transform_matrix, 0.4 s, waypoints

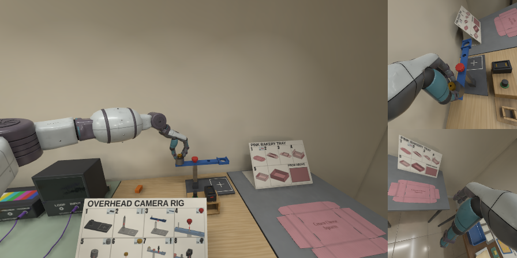R 618 -607 1246, 0 0 -100, 100 0 0, 119, tips 21 -13 152, 30 130 154, 6 130 155. L 813 402 1076, 0 -1 -100, -89 46 -1, 33, tips 22 -30 153, 30 -83 154, 6 -85 154. Base. Head 25 17. Camera 216 39 1450, 87 40 -30, 42 -91 0
right matrix: -0.001 1.000 0.000 0.618 1.000 0.001 0.001 -0.607 0.001 0.000 -1.000 1.246; gripper: 0.119; thumb: 0.021 -0.013 0.152; index: 0.030 0.130 0.154; middle: 0.006 0.130 0.155
left matrix: -0.455 -0.890 0.001 0.813 -0.890 0.455 -0.014 0.402 0.012 -0.007 -1.000 1.076; gripper: 0.033; thumb: 0.022 -0.030 0.153; index: 0.030 -0.083 0.154; middle: 0.006 -0.085 0.154
base: 0.000 0.000 0.000
head: 0.428 0.302

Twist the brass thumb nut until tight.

right matrix: 0.000 1.000 -0.001 0.619 1.000 0.000 0.001 -0.607 0.001 -0.001 -1.000 1.245
left matrix: 0.073 -0.997 0.008 0.816 -0.997 -0.073 -0.013 0.401 0.013 -0.007 -1.000 1.076; thumb: 0.022 -0.031 0.153; index: 0.030 -0.084 0.155; middle: 0.006 -0.084 0.154
